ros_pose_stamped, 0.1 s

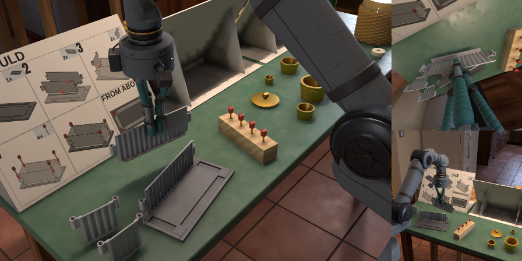R 650 -41 118, 1 0 -100, 33 -94 0, 7. Base. Camera 106 425 614, 55 -60 -58, -75 -66 -2
pose: {position: {x: 0.6501, y: -0.0413, z: 0.1177}, orientation: {x: 0.986, y: 0.166, z: 0.003, w: 0.000}}
gripper: {position: 0.0074}
base: {forward: 0.0000, left: 0.0000, turn_left: 0.000}

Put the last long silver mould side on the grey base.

pose: {position: {x: 0.6396, y: -0.0400, z: 0.1487}, orientation: {x: 1.000, y: -0.025, z: 0.003, w: 0.001}}
gripper: {position: 0.0000}
